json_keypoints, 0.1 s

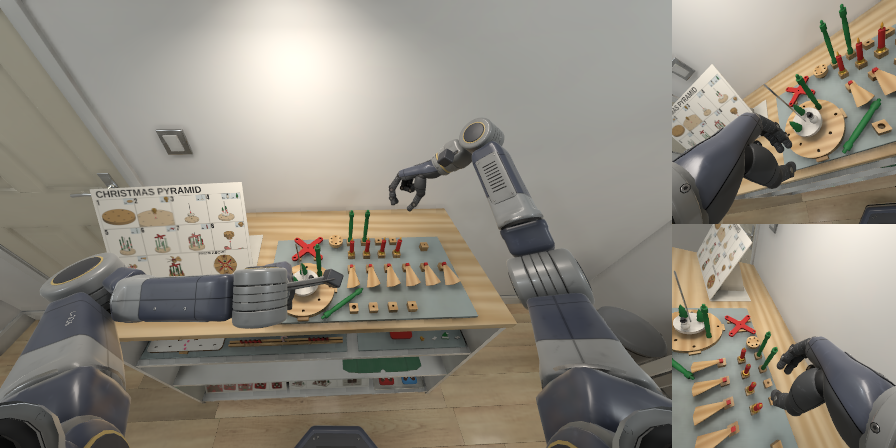R 635 -187 231, -16 14 -98, 67 74 0, 32, tips 14 24 124, 24 70 125, 7 70 125, -10 40 66, -21 39 59. L 382 112 152, 0 1 -100, -97 -25 0, 21, tips 15 -30 124, 24 -65 125, 6 -66 125, -10 -40 66, -21 -39 60. Base. Camera 118 0 618, 74 1 -67, 1 -100 0
{"right": {"points": [653.7, -203.3, 348.5, 617.3, -205.9, 231.3, 652.1, -167.7, 231.0], "thumb": [14.4, 23.7, 124.2], "index": [23.8, 70.2, 125.4], "middle": [6.7, 70.4, 125.2], "ring": [-9.7, 40.1, 65.7], "little": [-21.2, 38.8, 59.3]}, "left": {"points": [382.5, 110.9, 272.0, 362.8, 106.5, 152.0, 402.2, 116.6, 152.1], "thumb": [15.2, -29.6, 124.1], "index": [23.6, -64.6, 125.3], "middle": [5.8, -65.9, 124.9], "ring": [-10.0, -40.1, 65.7], "little": [-21.4, -38.9, 59.6]}, "base": [0.0, 0.0, 0.000]}

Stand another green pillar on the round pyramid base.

{"right": {"points": [653.5, -203.5, 348.6, 617.1, -206.0, 231.4, 651.9, -167.8, 231.1], "thumb": [14.6, 24.2, 124.2], "index": [23.8, 69.7, 125.3], "middle": [6.6, 70.4, 125.1], "ring": [-9.8, 39.9, 65.1], "little": [-21.0, 38.9, 59.1]}, "left": {"points": [392.3, 75.4, 259.3, 374.7, 69.3, 139.3, 409.4, 82.5, 139.3], "thumb": [15.6, -33.1, 123.0], "index": [23.6, -62.8, 124.8], "middle": [5.8, -64.4, 124.5], "ring": [-10.1, -40.5, 64.6], "little": [-21.0, -38.9, 59.2]}}
